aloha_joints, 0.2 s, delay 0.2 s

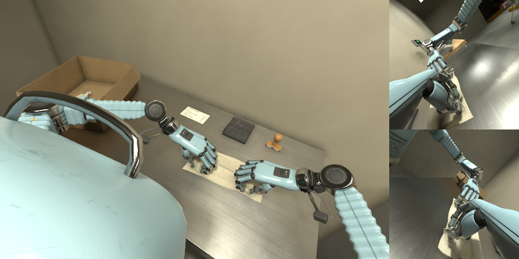R joints 57 60 -39 85 121 -74 -67, 520 -125 918, 0 7 -100, -6 100 7, 11, tips 17 79 126, 25 106 127, 6 107 127, -11 107 123, -28 110 106. L joints 67 69 -60 104 121 -47 -52, 501 63 919, 4 -5 -100, -11 99 -5, 23, tips 16 -70 127, 25 -111 127, 6 -109 127, -11 -109 123, -27 -112 106. Torso joints 331. Camera 135 -91 1462, 66 33 -68, 51 -85 9
[1.175, 1.204, -1.052, 1.809, 2.112, -0.812, -0.904, 0.21, 0.016, -0.070, 0.127, 0.025, -0.111, 0.127, 0.006, -0.109, 0.127, -0.011, -0.109, 0.123, -0.027, -0.112, 0.106, 0.993, 1.055, -0.684, 1.486, 2.115, -1.296, -1.174, 0.10, 0.017, 0.079, 0.126, 0.025, 0.106, 0.127, 0.006, 0.107, 0.127, -0.011, 0.107, 0.123, -0.028, 0.110, 0.106, 0.331]

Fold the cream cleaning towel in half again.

[1.169, 1.235, -1.059, 1.842, 2.091, -0.785, -0.866, 0.30, 0.017, -0.066, 0.124, 0.025, -0.115, 0.127, 0.006, -0.115, 0.127, -0.011, -0.116, 0.123, -0.028, -0.119, 0.106, 1.008, 1.048, -0.690, 1.455, 2.111, -1.336, -1.208, 0.28, 0.018, 0.069, 0.124, 0.025, 0.114, 0.128, 0.006, 0.114, 0.128, -0.011, 0.114, 0.123, -0.028, 0.117, 0.106, 0.331]
